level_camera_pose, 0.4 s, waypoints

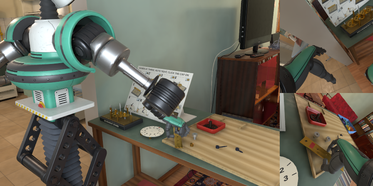R 149 548 1052, 6 100 -3, 100 -7 -6, 15, tips 17 26 106, 17 67 108, 6 45 63, -10 42 56, -22 42 51. L -454 449 1377, 0 100 0, -68 0 -73, 96, tips 15 12 123, 21 -106 124, 4 -106 125, -13 -107 122, -28 -104 102. Base. Camera 1390, -1 29 96, 100 5 0
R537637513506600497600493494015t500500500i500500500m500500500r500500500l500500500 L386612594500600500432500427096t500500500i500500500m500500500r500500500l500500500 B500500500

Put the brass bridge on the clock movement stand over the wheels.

R536629514512599496599488495000t500506498i501492496
